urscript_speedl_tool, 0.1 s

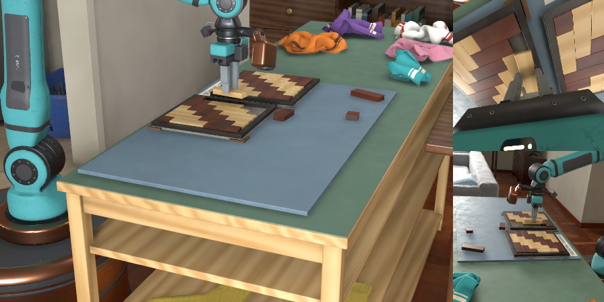R 3 544 1771, 0 100 0, 54 0 84, 29. Camera 612, 0 38 93, 100 1 0

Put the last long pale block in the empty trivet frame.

speedl(in_tool([0.048, 0.002, 0.027, 0.00, 0.06, -0.24]), a=5)
rq_move(255)
